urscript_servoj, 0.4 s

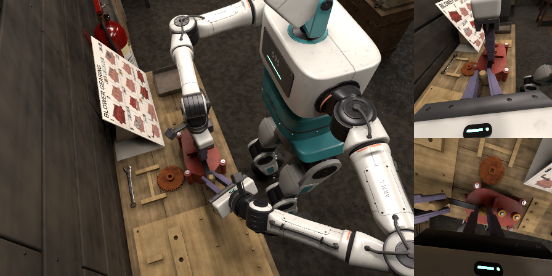R joints 88 2 -90 88 -92 90 -103, 405 65 944, 1 0 -100, 15 -99 0, 25. L joints 81 83 -102 124 125 -29 -61, 406 170 962, 30 -77 -56, -93 -36 -2, 23. Torso joints 387. Base. Camera 459 559 1824, -8 -52 -85, -96 27 -7
servoj([1.5383, 0.0338, -1.5648, 1.5282, -1.6120, 1.5767, -1.7937]) # right
rq_move(205) # right
servoj([1.4083, 1.4549, -1.7785, 2.1616, 2.1792, -0.5064, -1.0562]) # left
rq_move(209) # left
set_torso([0.387])
set_base([0.000, 0.000, 0.0000])

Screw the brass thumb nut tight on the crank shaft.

servoj([1.4923, 0.0315, -1.5126, 1.5172, -1.6486, 1.6265, -0.8779]) # right
rq_move(255) # right
servoj([1.4384, 1.4562, -1.8076, 2.1609, 2.1954, -0.5073, -1.0690]) # left
rq_move(255) # left
set_torso([0.386])
